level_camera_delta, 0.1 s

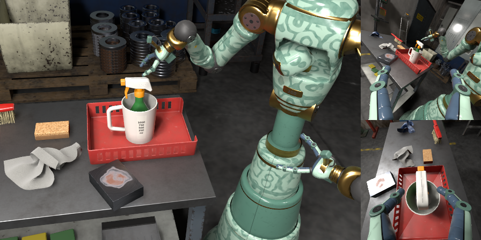R -77 599 1040, -70 70 -14, -20 0 98, 47, tips 0 -29 96, 0 29 96. L 288 570 655, -72 7 69, 63 -35 69, 83, tips 0 50 96, 0 -49 97. Camera 1714, 4 60 80, 100 -6 0

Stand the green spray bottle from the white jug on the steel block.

R499505500500500500491t500505500i500492500 L500500500500500500500
